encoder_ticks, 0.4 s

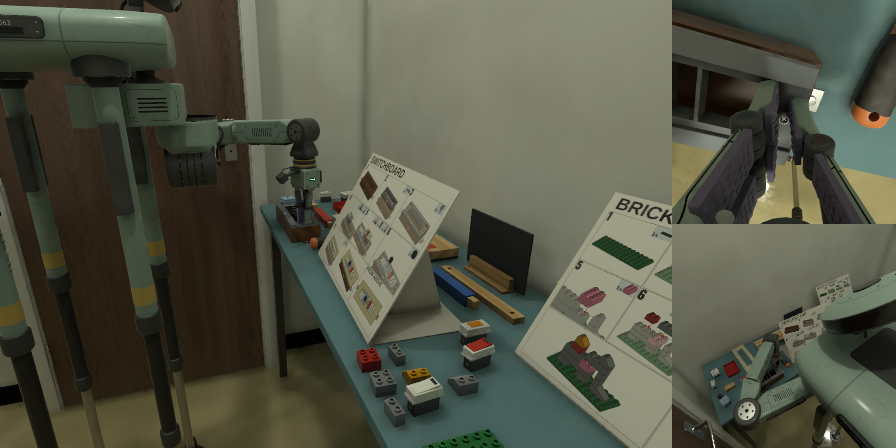R joints -89 93 81 140 81 93 114, 517 100 827, 0 0 -100, 26 -96 0, 8. Torso joints 601. Base. Camera 255 -994 1184, 29 90 -32, 95 -31 -1
1031,3112,2967,3641,2966,3107,3341,8,601,0,0,2048

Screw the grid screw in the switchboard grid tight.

1024,3122,2975,3642,2965,3094,3171,23,601,0,0,2048
